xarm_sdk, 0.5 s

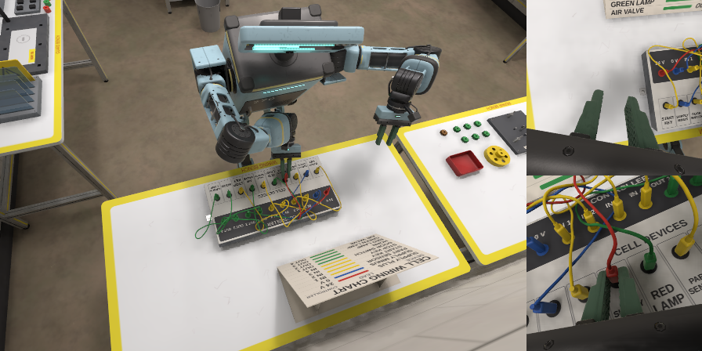R 409 -49 81, 71 -17 -69, -23 -97 0, 12. L 474 266 282, 40 -15 -90, -35 -94 0, 28. Base. Camera 851 -360 1056, -42 20 -88, 31 95 7
right.set_servo_cartesian([408.5, -48.5, 81.1, 180.0, -46.5, -13.3])
right.set_gripper_position(91)
left.set_servo_cartesian([473.6, 266.0, 282.1, 179.9, -25.3, -20.2])
left.set_gripper_position(215)
base.move(0.0, 0.0, 0.0)

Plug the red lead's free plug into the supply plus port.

right.set_servo_cartesian([407.5, -48.5, 74.2, 179.9, -46.1, -13.1])
right.set_gripper_position(0)
base.move(-0.1, 0.0, 0.0)
